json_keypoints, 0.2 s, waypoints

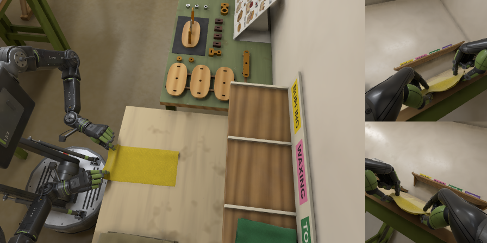R 391 -67 14, 71 43 -56, 58 10 81, 1, tips 15 35 125, 16 60 125, 6 43 74, -10 40 66, -21 39 60. L 390 48 15, 71 -42 -56, -58 9 -81, 4, tips 16 -33 124, 16 -62 125, 6 -43 75, -10 -40 66, -22 -39 60. Base. Camera 760 -387 1145, -6 47 -88, 99 12 -1
{"right": {"points": [305.2, -118.0, 80.3, 384.6, -67.6, 5.0, 396.8, -65.5, 22.2], "thumb": [15.0, 35.3, 124.6], "index": [15.6, 60.0, 125.3], "middle": [6.2, 43.1, 73.8], "ring": [-9.8, 40.2, 66.3], "little": [-21.5, 39.4, 59.7]}, "left": {"points": [304.0, 98.7, 81.7, 382.5, 49.1, 4.8, 396.6, 47.0, 24.4], "thumb": [15.6, -33.3, 124.4], "index": [15.7, -61.6, 125.5], "middle": [6.1, -43.4, 74.5], "ring": [-9.9, -40.3, 66.3], "little": [-21.6, -38.8, 59.5]}, "base": [0.0, 0.0, 0.000]}

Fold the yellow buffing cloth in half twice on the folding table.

{"right": {"points": [301.8, -117.9, 77.3, 381.5, -67.5, 2.5, 393.0, -65.5, 18.8], "thumb": [15.0, 40.3, 124.6], "index": [16.1, 56.0, 125.3], "middle": [6.1, 43.1, 73.9], "ring": [-9.8, 39.6, 66.2], "little": [-21.1, 39.7, 59.4]}, "left": {"points": [300.9, 99.4, 78.8, 380.6, 49.7, 3.5, 392.4, 47.9, 19.8], "thumb": [14.5, -37.3, 124.4], "index": [15.7, -56.5, 125.5], "middle": [6.1, -43.4, 74.7], "ring": [-9.2, -40.4, 65.9], "little": [-20.9, -38.8, 59.1]}}
